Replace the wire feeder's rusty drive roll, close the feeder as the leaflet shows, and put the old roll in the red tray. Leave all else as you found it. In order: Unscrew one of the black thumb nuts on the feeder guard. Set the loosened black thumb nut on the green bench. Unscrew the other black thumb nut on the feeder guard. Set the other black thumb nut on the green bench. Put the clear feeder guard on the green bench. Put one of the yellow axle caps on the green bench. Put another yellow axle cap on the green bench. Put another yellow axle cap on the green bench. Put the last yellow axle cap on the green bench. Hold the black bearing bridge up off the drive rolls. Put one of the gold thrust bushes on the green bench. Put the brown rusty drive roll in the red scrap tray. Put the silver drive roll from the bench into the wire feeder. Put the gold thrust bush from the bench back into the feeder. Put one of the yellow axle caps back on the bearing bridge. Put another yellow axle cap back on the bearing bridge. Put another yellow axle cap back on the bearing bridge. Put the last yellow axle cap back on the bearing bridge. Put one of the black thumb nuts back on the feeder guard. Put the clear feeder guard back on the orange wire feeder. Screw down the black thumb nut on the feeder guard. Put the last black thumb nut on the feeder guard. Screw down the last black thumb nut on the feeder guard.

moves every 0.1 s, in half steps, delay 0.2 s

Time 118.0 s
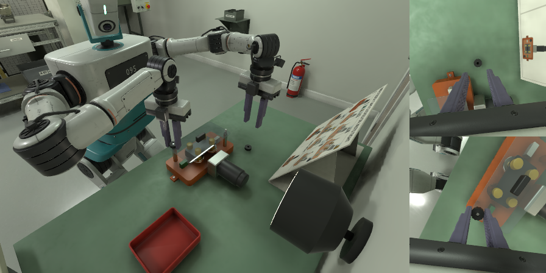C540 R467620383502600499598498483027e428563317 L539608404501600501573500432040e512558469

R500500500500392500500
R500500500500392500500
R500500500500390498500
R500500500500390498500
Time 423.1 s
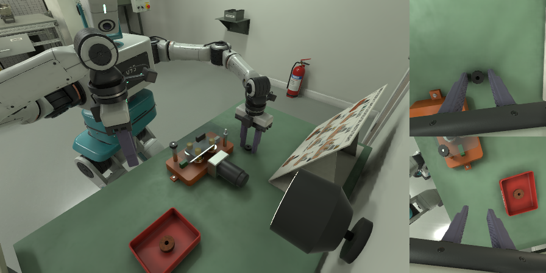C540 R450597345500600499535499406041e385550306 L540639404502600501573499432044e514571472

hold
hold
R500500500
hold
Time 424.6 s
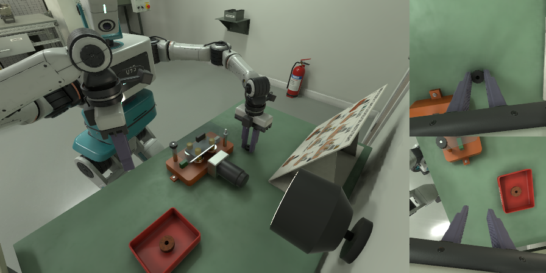C540 R449596343499600499537499407041e385550306 L539639404502600501573499432026e514571472

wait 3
L500492500
L500484500
L500474502
L500464502
L500452502
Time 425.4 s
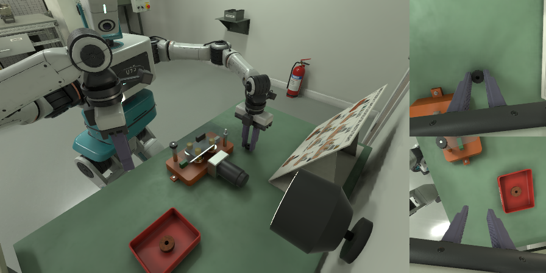C540 R449596343499600499537499407041e385550306 L539636404502600501573499432026e514569472

L500444500
L500430500
L498420498
L491416496
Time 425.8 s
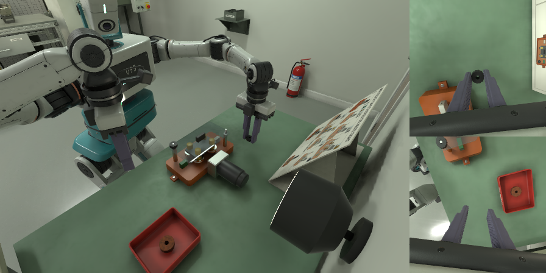C540 R449596343499600499537499407041e385550306 L539623404502600501573499432026e513563472

L478420494
L450440496
L424464495
L420480495
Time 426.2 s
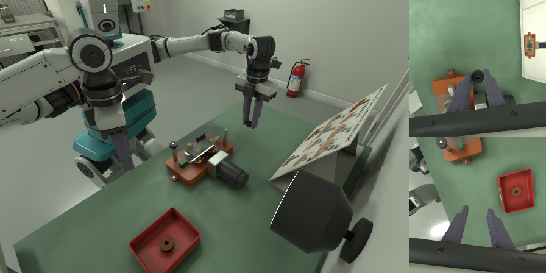C540 R449596343499600499537499407041e385550306 L533606403502600501573499432026e512555471

L428492496
L442506495
L458518496
L479524498
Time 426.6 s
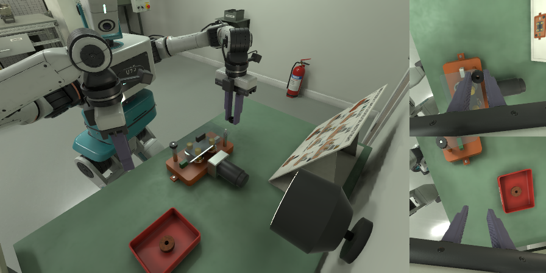C540 R449596343499600499537499407041e385550306 L518604402502600501573499432026e512554473

L496526499
L502518500
L502508500
hold
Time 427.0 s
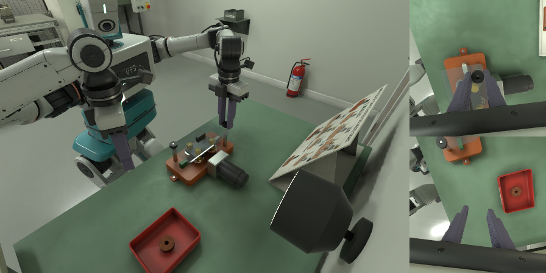C540 R449596343499600499537499407041e385550306 L515609401501600501573500432026e512556473

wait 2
L500500502
L502502502
hold
L502504500
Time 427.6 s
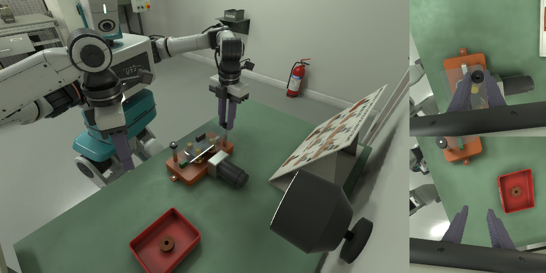C540 R449596343499600499537499407041e385550306 L515609402502600501573499432026e512556474

L500506500
hold
L500504500
L500504500
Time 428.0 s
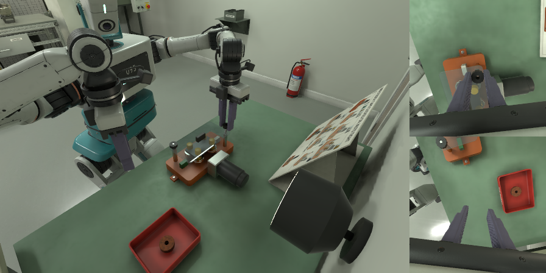C540 R449596343499600499537499407041e385550306 L515610401502600501573499432026e512556474

L500504500
L500504500
L500504500
L500504502
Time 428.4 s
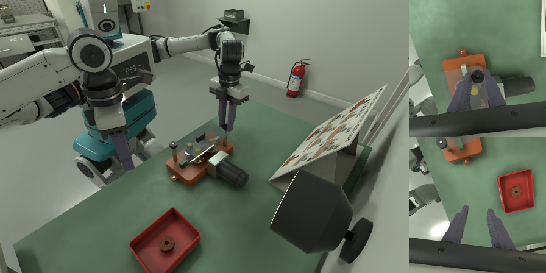C540 R449596343499600499537499407041e385550306 L515611401502600501573499432026e512557474

L500506502
hold
L500504500
L500504500
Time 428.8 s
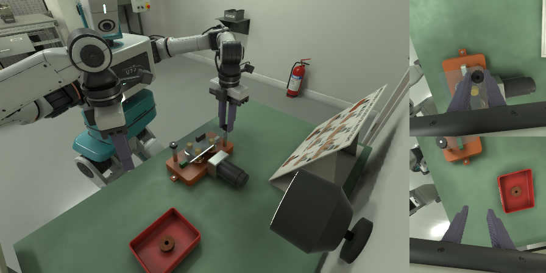C540 R449596343499600499537499407041e385550306 L515612402502600501573499432026e513557474

L500504500
L500504500
L500504500
L500504500
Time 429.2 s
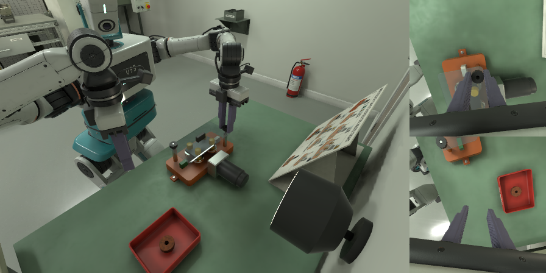C540 R449596343499600499537499407041e385550306 L515613402502600501573499432026e513558474

hold
L500502500
L500504500
hold
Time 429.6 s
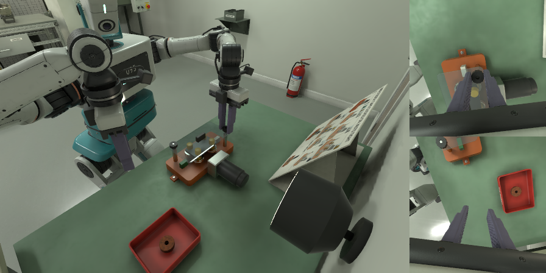C540 R449596343499600499537499407041e385550306 L515613401502600501573499432026e513558474

L502504502
hold
L500500500
hold
hold
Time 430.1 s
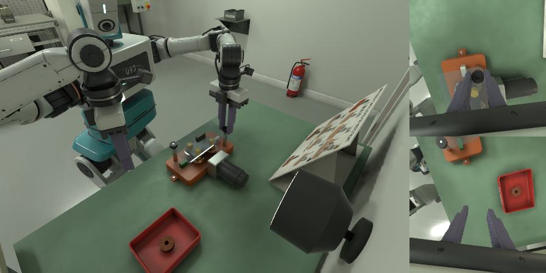C540 R449596343499600499537499407041e385550306 L515614401501600501573500432026e513558474

hold
hold
hold
L502500502500500500507
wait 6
L500500502500502500500
L500500502500514500500
L502500502500526500500
L502500502500530500500
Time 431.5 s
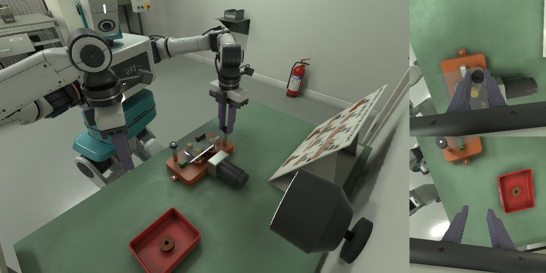C540 R449596343499600499537499407041e385550306 L515614401501600500570499428026e513558474

L502500502500530500500
L502500502500530498500
L502500502502530498500
L502500500502530500500
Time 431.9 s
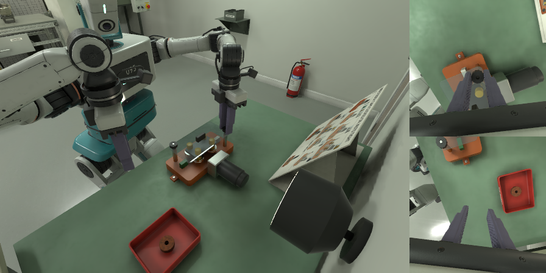C540 R449596343499600499537499407041e385550306 L516614401502600500552499414026e513559474

L502500500500530500500
L502500502500532500500
L502500502500532500500
L502500502500530500500
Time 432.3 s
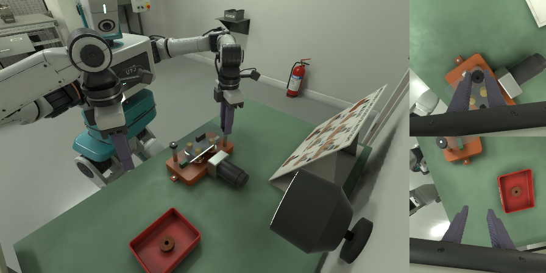C540 R449596343499600499537499407041e385550306 L517614401502600500530499405026e513559474

L502500500500530500500
L502500500500530500500
L502500500500530498500
L502500502500530498500
